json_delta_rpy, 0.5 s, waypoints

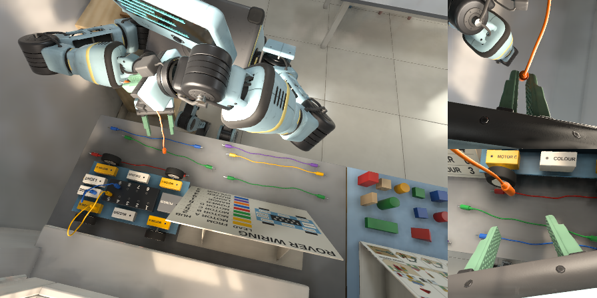R 435 -39 861, 47 21 -86, 43 -90 1, 65. L 471 -21 1155, -4 -84 -54, 100 -5 0, 12. Base. Camera 713 252 1565, -38 -9 -92, -34 94 5

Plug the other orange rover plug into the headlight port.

{"right": {"position": {"x": -26.4, "y": 43.2, "z": -12.0}, "rotation": {"roll": 0.4, "pitch": 0.0, "yaw": 2.8}}, "left": {"position": {"x": 0.0, "y": 0.1, "z": 0.0}, "grip": 0.00}, "base": {"forward": 0.1, "left": 0.1, "turn_left": 0.0}}
